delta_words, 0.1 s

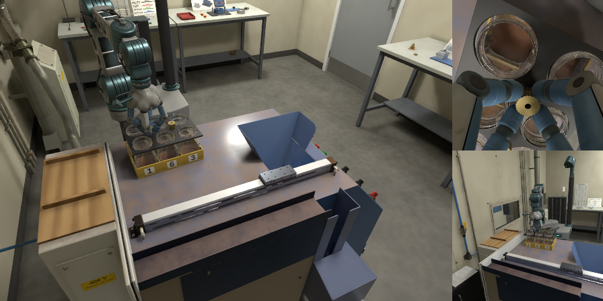R -258 560 838, 0 100 1, -13 -1 99, 20, tips 0 -20 156, 20 0 156, 0 19 156, -19 0 156. Base. Camera 696, 1 62 79, 100 -1 0

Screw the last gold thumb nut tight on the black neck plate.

R up 1 cw 1 close 15t500505497i491500496m500489495r510500495 B500500500
